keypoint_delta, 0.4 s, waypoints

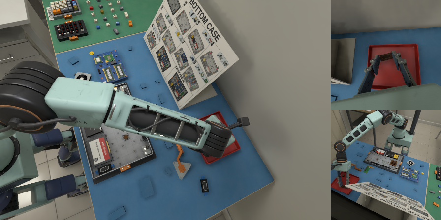R 258 599 170, 42 85 32, 61 0 -80, 43. Camera 632, 8 92 37, 100 -8 0

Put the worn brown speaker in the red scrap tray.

R500505500503500497497500504
